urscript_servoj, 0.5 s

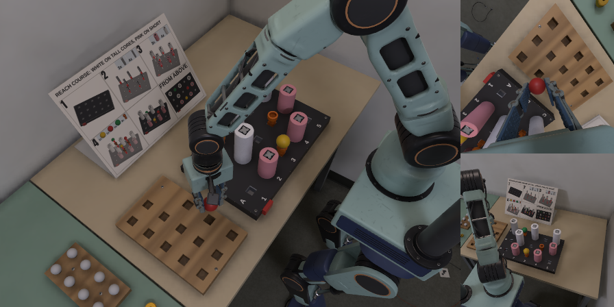R joints -33 31 6 117 -5 31 72, 371 266 108, 1 1 -100, 49 87 1, 37. Torso joints 400. Camera 84 574 929, 33 -46 -82, -80 -59 0
servoj([-0.5790, 0.5403, 0.0984, 2.0429, -0.0943, 0.5497, 1.2509])
rq_move(186)
set_torso([0.400])

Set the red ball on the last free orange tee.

servoj([-0.3849, 0.2968, 0.1038, 2.1277, -0.0404, 0.7138, 1.0225])
rq_move(255)
